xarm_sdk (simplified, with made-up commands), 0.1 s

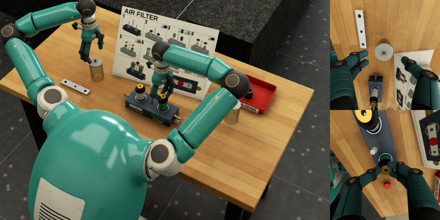R 394 -42 964, 0 0 -100, 96 -27 0, 12, tips 0 -16 144, 12 13 146, -12 15 146. L 438 310 987, 0 -1 -100, 100 0 0, 74, tips 0 46 146, 12 -45 146, -12 -45 146. Base. Camera -653 -660 2337, 55 32 -77, 50 -87 0
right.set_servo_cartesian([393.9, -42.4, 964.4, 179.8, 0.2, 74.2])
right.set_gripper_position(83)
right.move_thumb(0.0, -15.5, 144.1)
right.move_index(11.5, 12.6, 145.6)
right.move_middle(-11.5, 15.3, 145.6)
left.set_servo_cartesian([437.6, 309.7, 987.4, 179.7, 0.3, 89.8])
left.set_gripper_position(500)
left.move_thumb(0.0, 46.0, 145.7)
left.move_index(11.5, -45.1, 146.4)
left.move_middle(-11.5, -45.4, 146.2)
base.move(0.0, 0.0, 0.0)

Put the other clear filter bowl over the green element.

right.set_servo_cartesian([393.6, -42.6, 964.4, 179.8, 0.2, 72.2])
right.set_gripper_position(0)
right.move_thumb(0.0, 18.9, 121.3)
right.move_index(11.5, -14.6, 131.3)
right.move_middle(-11.5, -12.8, 131.2)
left.set_servo_cartesian([437.6, 309.8, 987.3, 179.7, 0.3, 89.8])
left.set_gripper_position(505)
left.move_thumb(0.0, 46.3, 145.7)
left.move_index(11.5, -45.9, 146.4)
left.move_middle(-11.5, -45.8, 146.2)
base.move(-0.1, -0.2, 0.0)
